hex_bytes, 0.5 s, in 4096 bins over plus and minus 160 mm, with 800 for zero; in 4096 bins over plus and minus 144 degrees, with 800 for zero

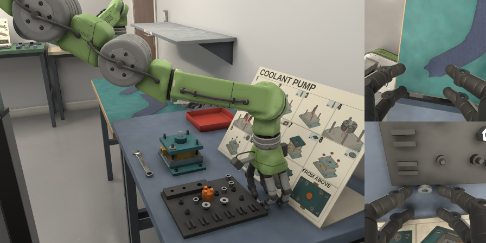R 204 464 640, 11 99 5, -35 -1 94, 32, tips 18 -24 146, 18 24 146, -18 24 147, -18 -24 147. L -280 311 1434, 0 100 0, 86 0 51, 55, tips 19 35 146, 18 -36 146, -18 -35 147, -18 35 146. Base. Camera 481, 0 38 93, 100 1 0

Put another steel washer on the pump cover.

81D807803800800800BC9800800800800800800800800800800800800800800800800800800910800800800800800800800800800800800800800800800
